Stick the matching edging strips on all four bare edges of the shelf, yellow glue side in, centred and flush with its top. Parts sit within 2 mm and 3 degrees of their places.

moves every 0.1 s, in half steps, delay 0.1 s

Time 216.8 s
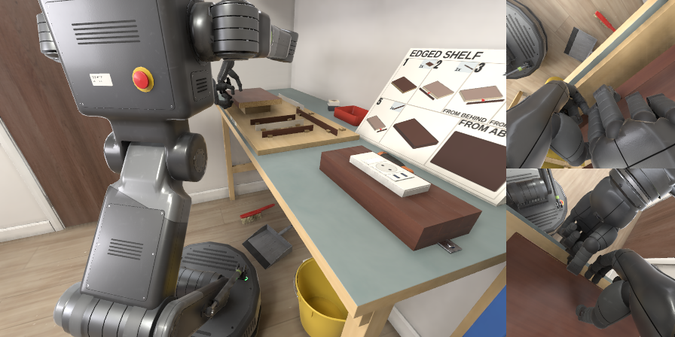C529 R481550517542589515415545473043t515518624i524576625m506576625r490541566l478539560e527504462 L481554507595523520522403506012t517472607i517434608m507457574r490460566l478461560e367520487

Rm500498500 L502498498
L502498498
Li500500501
Ri500498499
Li500501501
hold
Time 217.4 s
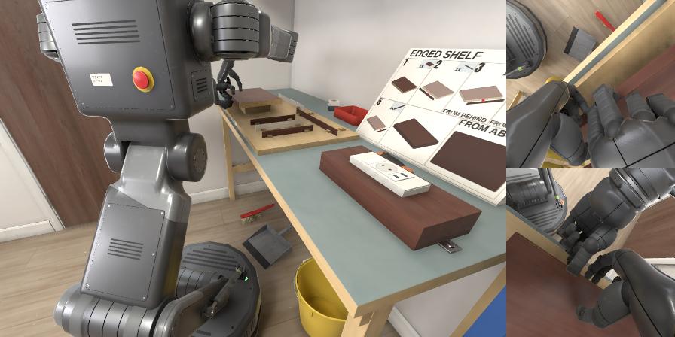C529 R481550517542589515415545473043t515518624i524576625m507576625r490541566l478539560e527504462 L481554507595523520522403506012t517472607i517433607m507457574r490460566l478461560e367520488

hold
L504498497
R504498499i500498500m499498500
L506498499
L504498499
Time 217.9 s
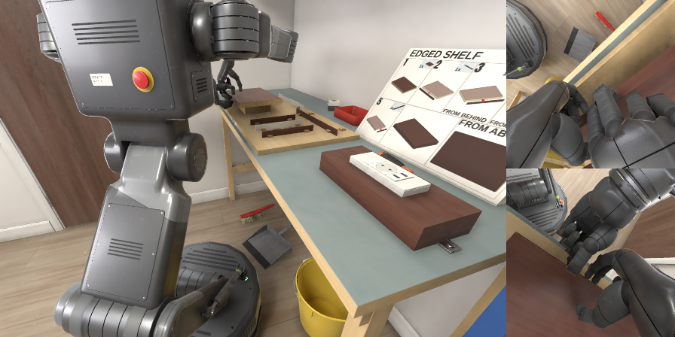C529 R481550517542589515415545473043t515518624i524576625m506576625r490541566l478539560e527504462 L481554507595523520522403506012t517473607i517434608m507457574r490460566l478461560e367520488

R504498499
Ri499498501m500498500
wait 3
L504498499
Ri500498499
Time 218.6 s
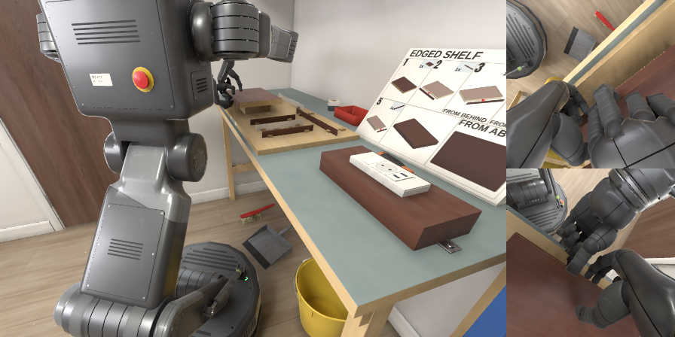C529 R481550517542589515415545473043t515518624i523576626m506576626r490541566l478539560e527504462 L482554507595523520522403506012t517473607i517434608m507457574r490460566l478461560e367520488

Rm501498499
L502498498
R504498499 Li500500501
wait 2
R497490496 L491492496
R493478495 L480484492500500502500i500499500
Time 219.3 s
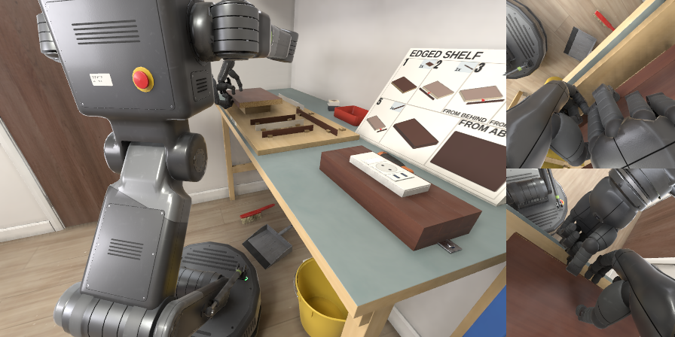C529 R481550517542589515415545473043t515518624i524576625m507576625r490541566l478539560e527504462 L481554507595523520522403506012t517472607i517434608m507457574r490460566l478461560e367520488

R497460495m499498500 L474464491499500506500
R507446494t500503500i500497500m499497500 L474446493497498513500t500502500i500498499
R533440493498500498500t500508500i500493500m500493500 L476436501490490518500t499504500i499497500
R561440488496498499500t500511500i500496500m500496500 L479436508484478520500
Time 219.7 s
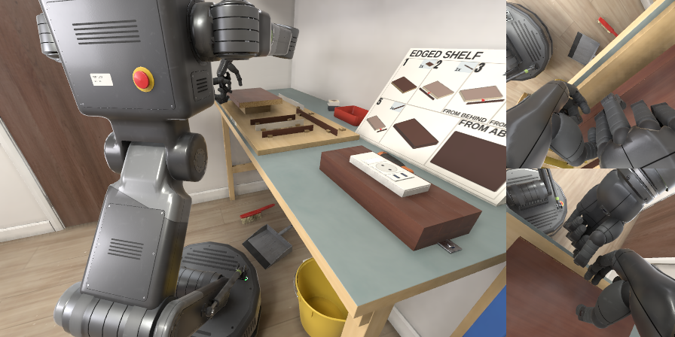C529 R482541517543589515415545473036t515521624i523571625m506571625r490541566l478539560e528499462 L476546506593530521529405509015t517474607i517432608m507457574r490460566l478461560e365513489

R596450478494498499500t500504500i500496500m500496500 L477446519475462517500i500498500
R618462470492498502500t500504500i500496500m500496500 L475460526468448515500
R633474460490498502500e579480449 L470478533464436512500t502500500
R638478455491498504500t500504499i500499500m500499500r500500499e582478440 L466488534461426510500t501500500
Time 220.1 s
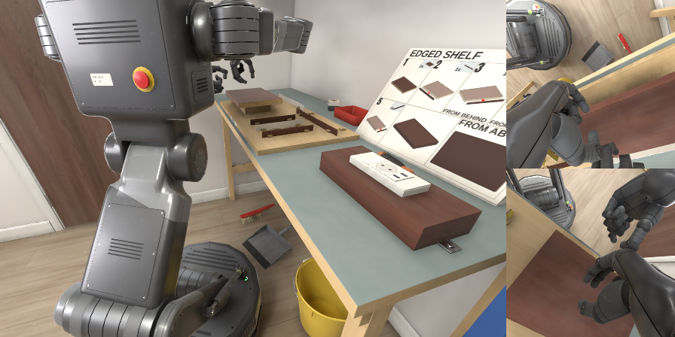C529 R504533512542590511415543469023t515528624i523566625m506566625r490541566l478539560e541496455 L470539512579545541531412537018t516476607i517430608m507457574r490460566l478461560e369506491

R635486444489498506500t500501500i500499500m500499500r500499500e580480434 L462496534463420508500
R628494435489500508500t500504499i500499500m500499500r500500499e578484425 L459498531465418507500
R621502424490500512500t501508498i500496499m500496499r500500497l501500498e575496419 L457500527467418509500
R617508415491502516500t500501500i500499500m500499500r499500500l501500500e574508405 L456496525469418508500
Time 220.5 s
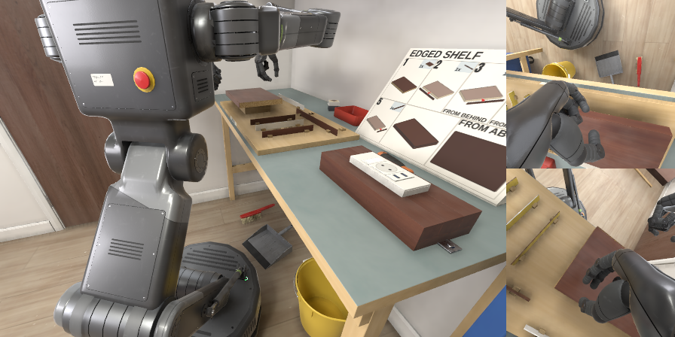C529 R529532500537593506413537466017t515533623i523564625m506564625r490541565l479539559e557493441 L460539518548561563506426568018t517476606i517430608m507457574r490460566l478461560e371503492

R611516402492502520500t500497501r500500501 L458496523471416508500
R605520395492502522500m500502501 L457494519473416508500
R596528389495502527500 L459494517475414507500
R583534385496504531500 L458492515477414507500
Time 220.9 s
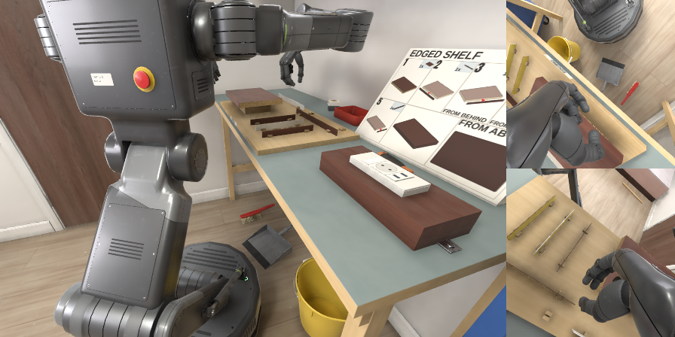C529 R550537481522597501409521466019t515530624i523564625m506565625r490540566l479539560e570497419 L451539521507575565469439573018t517476606i517430608m507457574r490460566l478461560e373501492

R566544386498506531500t500499500 L462490512479412506500e509482502
R550550396500506531500 L463490510481414508500
R533560420503504524500 L465488507483414508500
R521564443502504518500 L467486507483412508500
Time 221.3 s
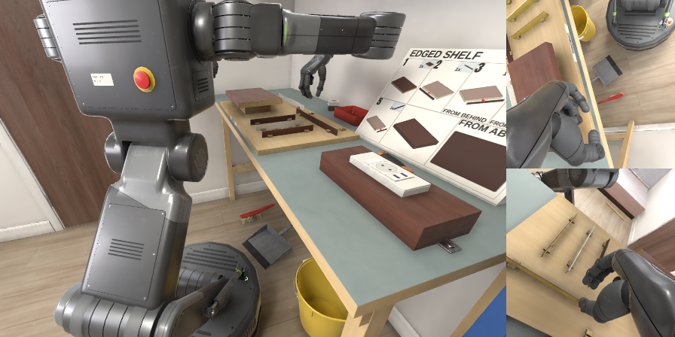C529 R561547461502600501405503469020t515529624i523564625m506565625r490540566l479539560e576500397 L443538522469583547434446552018t517476606i517430608m507457574r490460566l478461560e374499492

R508544472 L473484506485412507500
R502518489 L475484507485412507500
R498500498500500500500 L479486508487414507500
L479486508489412506500e509484502
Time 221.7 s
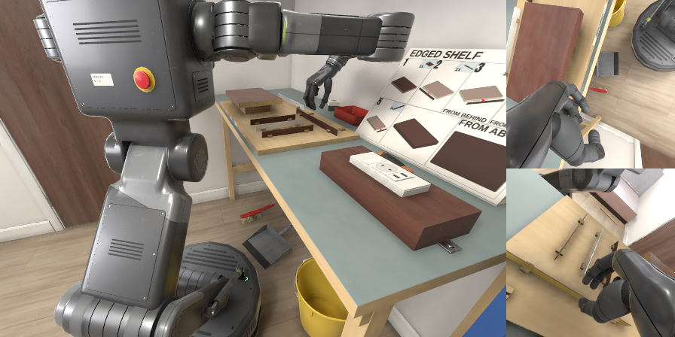C529 R562553458498600501405499470020t515529624i523564625m506565625r490540566l479539560e576501394 L439535522449584518418446517018t517476606i517430608m507457574r490460566l478461560e375497493

L483486508491412506500e504484501
L486484509493412507500e506486501
L488484513493412507500e508490500
L491484514493412506500e506488501
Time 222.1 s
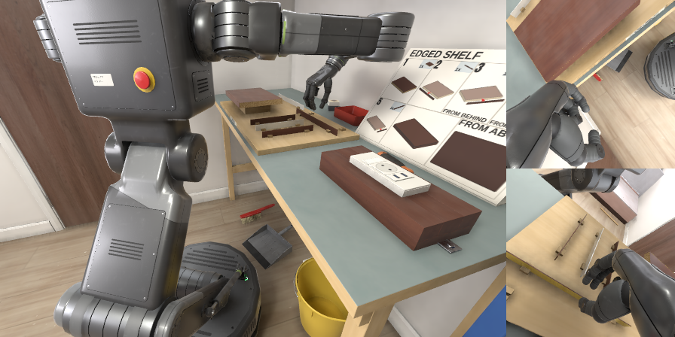C529 R562553458498600501405499470020t515529624i523564625m506565625r490540566l479539560e576501394 L437532523446581476426441468018t517476606i517430608m507457574r490460566l478461560e377494493

L493486516495412505500
L493486516495410507500
L493488518495410507500
L494490522497412505500
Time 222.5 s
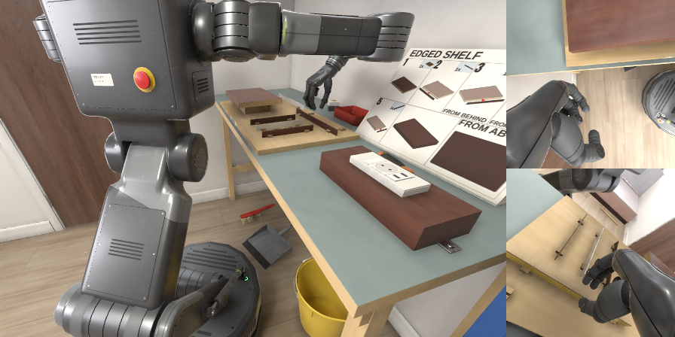C529 R562553458498600501405499470020t515529624i523564625m506565625r490540566l479539560e576501394 L437530525467578446458437435018t517476606i517430608m507457574r490460566l478461560e377493493

L493492524497410505500
L493494524497416505500e500492500
L495498515499444504500
L497498507500476502500
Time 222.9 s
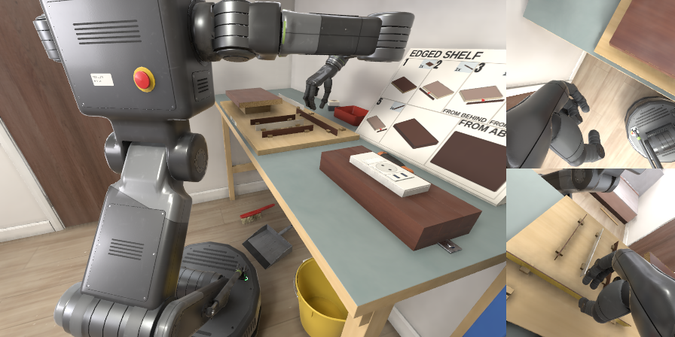C529 R562553458498600501405499470020t515529624i523564625m506565625r490540566l479539560e576501394 L438529530495576435496435424018t517476606i517430608m507457574r490460566l478461560e377492493

hold
L498498498500500500500
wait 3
R496498499 L495496497
hold
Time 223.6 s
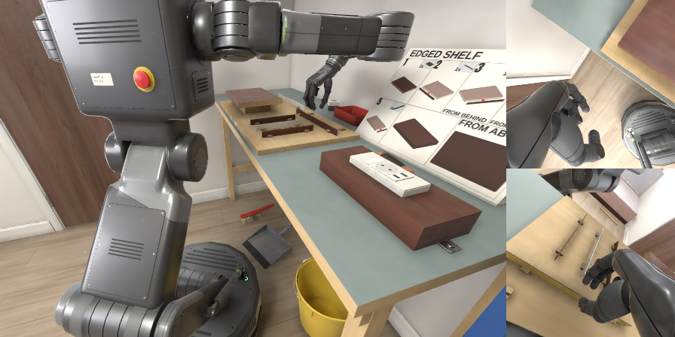C529 R562553458498600501405499470020t515529624i523564625m506565625r490540566l479539560e576501394 L438529531498576435500435424018t517476606i517430608m507457574r490460566l478461560e377492493

hold
hold
R494514501
R491532504
R491542504
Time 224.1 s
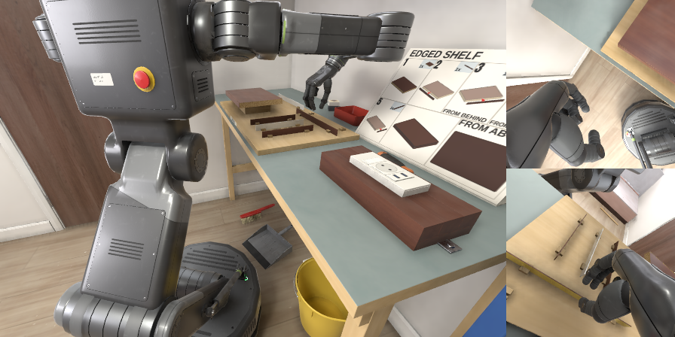C529 R561555458498600501405499470020t515529624i523564625m506565625r490540566l479539560e576501394 L438529530498576435500435424018t517476606i517430608m507457574r490460566l478461560e376492493

R493540504
R496530501
R498520500
hold
